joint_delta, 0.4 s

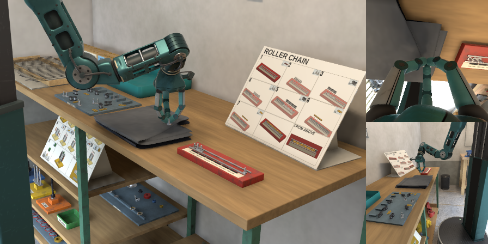R joints 53 17 95 43 -110 100, 369 -261 76, 0 0 -100, -72 -69 0, 2, tips 0 -9 152, 7 4 152, -10 6 152. Torso joints 763. Base. Camera -835 -966 551, 83 45 -33, 49 -87 3

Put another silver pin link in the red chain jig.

R616601333486494390498t500502499i498499499m502499499 B500500500
